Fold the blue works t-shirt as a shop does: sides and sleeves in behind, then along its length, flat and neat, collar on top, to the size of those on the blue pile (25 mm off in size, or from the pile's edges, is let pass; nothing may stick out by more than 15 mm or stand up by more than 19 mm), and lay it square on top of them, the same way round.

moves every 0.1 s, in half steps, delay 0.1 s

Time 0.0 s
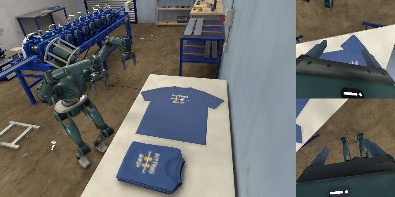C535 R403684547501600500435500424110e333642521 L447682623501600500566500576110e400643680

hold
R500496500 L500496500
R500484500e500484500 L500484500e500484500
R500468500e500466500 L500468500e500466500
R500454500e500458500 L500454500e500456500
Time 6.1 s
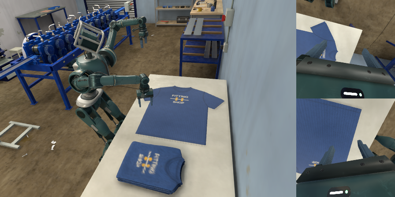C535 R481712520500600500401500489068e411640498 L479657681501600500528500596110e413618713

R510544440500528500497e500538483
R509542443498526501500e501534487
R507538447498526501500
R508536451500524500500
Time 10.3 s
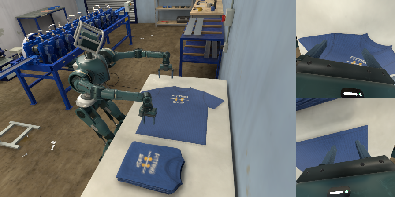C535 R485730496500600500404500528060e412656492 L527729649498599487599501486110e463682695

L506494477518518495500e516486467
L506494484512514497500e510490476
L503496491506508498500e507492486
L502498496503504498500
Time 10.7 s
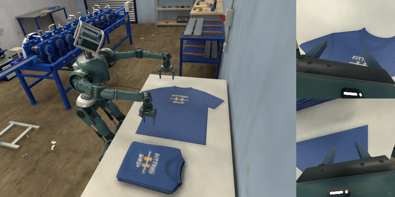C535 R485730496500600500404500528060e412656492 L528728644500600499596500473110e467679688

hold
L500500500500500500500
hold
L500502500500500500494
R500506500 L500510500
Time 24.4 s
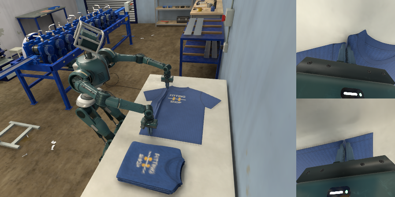C535 R486754495500600500404500528006e417670494 L529754643500600500596500472004e467690683

R499470496498500497500 L502476506499500496500e500482517
R501460497498500494500 L502464503499500496500
R501458497498500494500 L503460501499500496500
R503456498498500494500e491468494 L504458499498500494500
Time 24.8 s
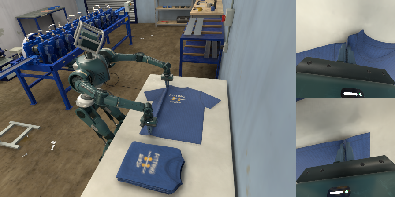C535 R486749494503600499404503528006e414667492 L529749644503600499596497472004e466687686

R504454499498500494500 L504454499497500492500
R506450498497500492500 L504450499497500492500
R505450497497500492500 L507448500499500491500
R508446497497500492500 L508446497499500491500
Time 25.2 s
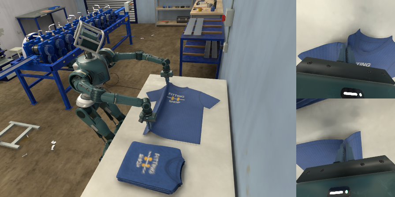C535 R487739494508600498404508528006e411660490 L530739644508600497596492472004e466683689

R508444497497500492500 L508444497497500492500
R508442497497500492500 L511442498497500492500
R511442498499500491500 L511442498497500492500
R512442497498500489500 L512442497498500489500
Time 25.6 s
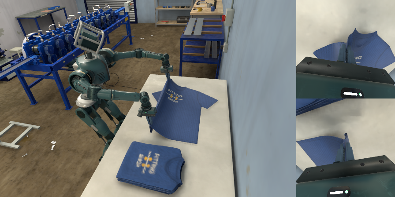C535 R488727493514599496405515527006e408654489 L532727643514599496595485472004e465679691

R511442495496500491500 L512442497498500489500
R512442497497500492500 L512442497497500492500
R514442495497500492500 L515442497497500492500e502470499
R514444495497500492500 L514446495499500491500
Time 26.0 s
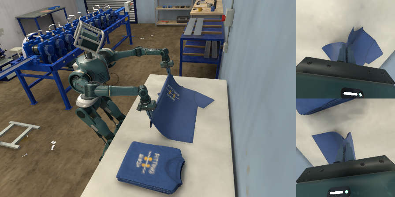C535 R491714492521598494406522527005e405650488 L535714642521598494594478473004e466675692

R514448495497500492500 L514446495499500491500
R514450495497500492500e497478507 L514450495497500492500
R514452495497500492500e498478508 L515452497497500492500
R514456495497500492500 L515458497497498492500
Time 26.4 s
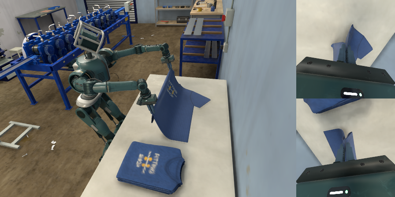C535 R494702491527596492408528527005e404645490 L538702641527596492592472473004e466669690

R512462497498500494500 L512460497498500494500
R512464497498500494500 L512464497498500494500
R511470498 L509470496
R506482498499500498500 L506484498501500497500
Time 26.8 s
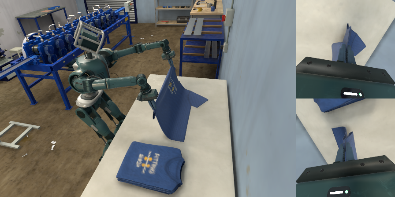C535 R497693491532594491409533526005e404642491 L541693641531594490591467474004e467666689

hold
hold
hold
L498498501
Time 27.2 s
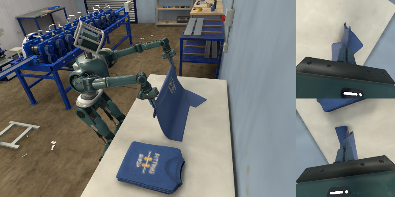C535 R498691491533594490410534526005e405642492 L541691640532594491590466474004e467665688

hold
hold
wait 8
R488508503499500498500 L491510504501500497500
R476518507499500496500 L478518507499500496500
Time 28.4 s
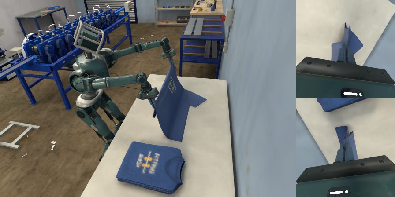C535 R498691491533594490410534526005e405642492 L541691640532594491590466474004e467665688

R470522509499500496500 L470522509497500495500
R468526510499500496500 L468524510497500495500
R465530509498500494500 L466530511499500496500
R462530509498500494500 L463532510499500496500
